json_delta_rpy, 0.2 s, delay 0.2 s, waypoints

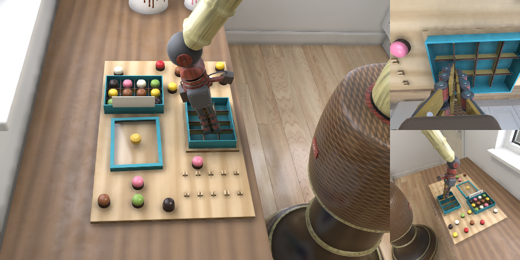R 493 -28 839, -31 -4 -95, 12 -99 0, 1. Base. Camera 572 798 1722, -3 -68 -74, -100 -4 7

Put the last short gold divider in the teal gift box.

{"arm": {"position": {"x": 0.0, "y": -0.1, "z": -11.4}, "grip": 0.08}, "base": {"forward": 0.1, "left": -0.2, "turn_left": 0.0}}
